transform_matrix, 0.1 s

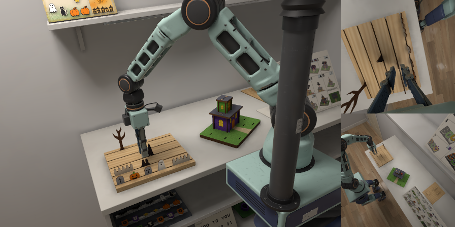R 407 327 96, 0 0 -100, -100 2 0, 20. Base. Camera -417 529 650, 83 -34 -44, -42 -90 -10
matrix: -0.019 -1.000 0.002 0.407 -1.000 0.019 -0.004 0.327 0.004 -0.002 -1.000 0.096; gripper: 0.020
base: 0.000 0.000 0.000

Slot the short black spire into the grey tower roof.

matrix: -0.028 -1.000 0.000 0.408 -1.000 0.028 0.005 0.327 -0.005 0.000 -1.000 0.087
